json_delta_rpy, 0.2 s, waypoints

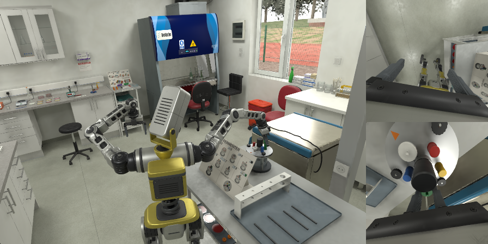R 361 -727 209, -5 -27 -96, 99 -16 0, 26. L 407 165 372, 0 0 -100, 0 -100 0, 110. Base. Camera -980 9 1004, 92 -10 -39, -14 -99 -7

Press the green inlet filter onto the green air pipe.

{"right": {"position": {"x": 0.3, "y": 0.3, "z": 3.5}, "rotation": {"roll": 0.1, "pitch": 0.0, "yaw": 0.0}, "grip": 0.01}, "left": {"position": {"x": 0.1, "y": -0.2, "z": 0.2}}}
